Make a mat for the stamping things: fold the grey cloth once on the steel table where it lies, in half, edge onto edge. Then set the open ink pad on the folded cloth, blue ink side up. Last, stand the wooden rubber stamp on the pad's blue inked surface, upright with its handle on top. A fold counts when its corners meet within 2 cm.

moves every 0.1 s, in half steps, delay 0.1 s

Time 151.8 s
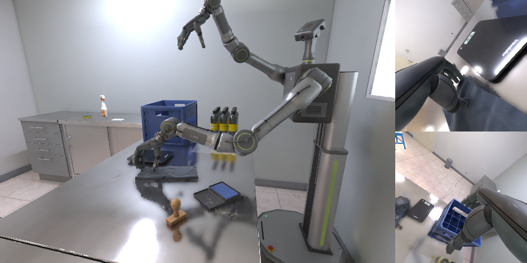C515 R494454542500600500403500525114t518487647i525624648m505625649r485625645l467623622e570459572 L439603469486598484588505453059t517482647i525406649m505405649r485405644l467402630e550566447

L498504503498504499500t503511501
Lt503508501
L502506501500502500500
Lt502502500r500501500
Lt501493500i500503500m500501500r500504500l500504500
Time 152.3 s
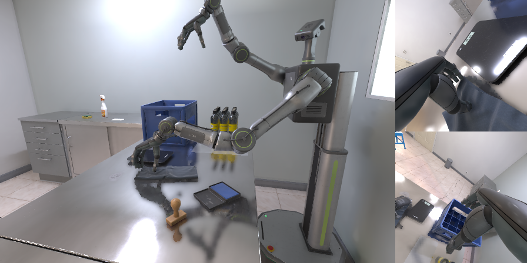C515 R494454542500600500403500525114t518487647i525624648m505625649r485625645l467623622e570459572 L438603469487598483587503452066t517489648i525405649m505404649r485404644l468402630e549564448

Lt501486500i500506500m500503500r500505500l500506500
Lt502480499i500508500m500504500
Lt502483499r500503500l500503500
Lt502490499i500504500m500504500r500505500l500504500
L502504501i500503500m500504500r500507500l500506500
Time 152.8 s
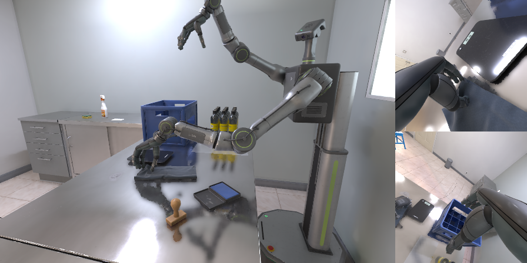C515 R495454541500600500403500525114t518487647i525624648m505625649r485625645l467623622e570459572 L438603469487598483587503452045t517473647i525413649m505409649r485411644l468409630e549564448

Lt501499500m500504500r500506500l500506500
Lt501500500r500504500l500504500
Lm500502500r500503500l500503500
Lt501501501
hold
L503502499r500501500l500501500
L503498499m500501500r500501500l500502500
L503494499
L503486499i500501500r500501500
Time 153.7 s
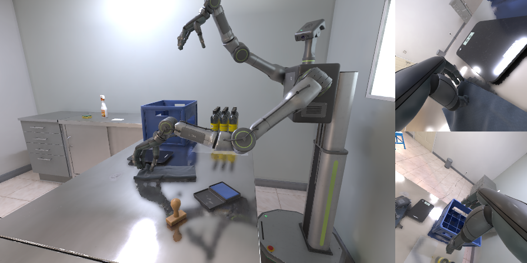C515 R494454542500600500403500525114t518487647i525624648m505625649r485625645l467623622e570459572 L438603469487598483587504452041t517473648i525415649m505414649r485419644l467417630e549565448

L503474499r500501500
L504460500l500501500
L504450500i500498500m500499500r500494500l500493500
L503450502t500504500i500494500m500496500r500490500l500490500
L503456502t500508500i500491500m500492500r500487500l500487500
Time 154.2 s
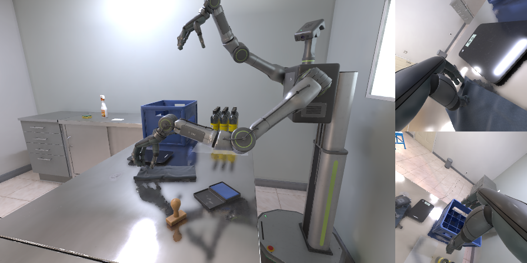C515 R494454541500600500403500525114t518487647i525624648m505625649r485625645l467623622e570459572 L438598469486598484587504452042t517474648i525415649m505414649r485417644l467414630e548563446

L503466502t500509500i500491500m500491500r500489500l500490500
hold
hold
hold
hold
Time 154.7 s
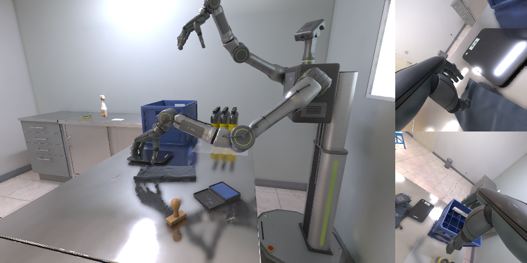C515 R494454542500600500403500525114t518487647i525624648m505625649r485625645l467623622e570459572 L438593469487598484587504452061t517483648i525405649m505404649r485404644l467402630e547561446

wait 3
Lt500505501i500493500m500498501
Lt500523500i501474496m500484499r500492500l500497499
Lt500542492i500459488m500467493r500473495l499487497
Lt498548482i500453479m500451481r500458488l498468487
Lt501537479i500469483m500457479r500453480l497458476
